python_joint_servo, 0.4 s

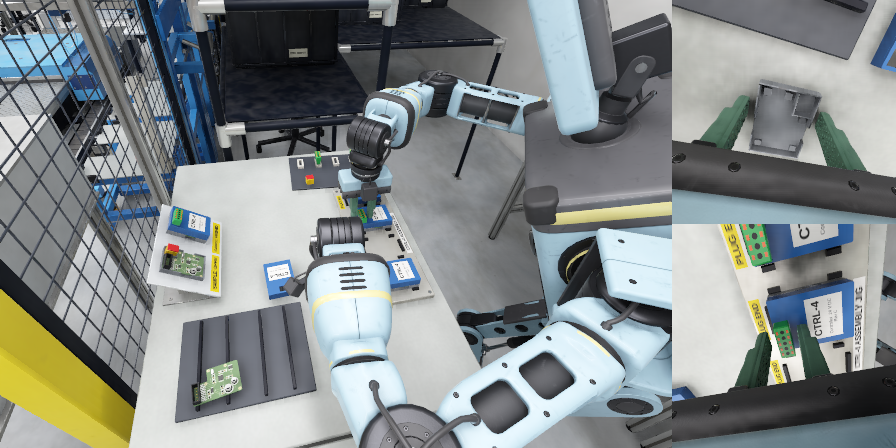R joints 119 12 -87 92 -89 94 -44, 481 2 57, -1 -1 -100, -83 -56 2, 29. L joints 113 55 -86 118 86 -90 100, 451 248 16, 0 0 -100, 60 -80 0, 73. Torso joints 377. Base. Camera 334 603 624, 24 -67 -70, -93 -36 3
right.servo_j([2.083, 0.213, -1.522, 1.609, -1.553, 1.633, -0.767])
right.gripper.move(0.029)
left.servo_j([1.964, 0.961, -1.506, 2.057, 1.499, -1.572, 1.739])
left.gripper.move(0.073)
torso.move(0.377)
base.move(0.000, 0.000, 0.000)

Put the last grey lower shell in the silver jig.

right.servo_j([2.115, 0.225, -1.497, 1.597, -1.523, 1.665, -0.788])
left.servo_j([1.959, 0.960, -1.508, 2.054, 1.494, -1.568, 1.739])
left.gripper.move(0.050)
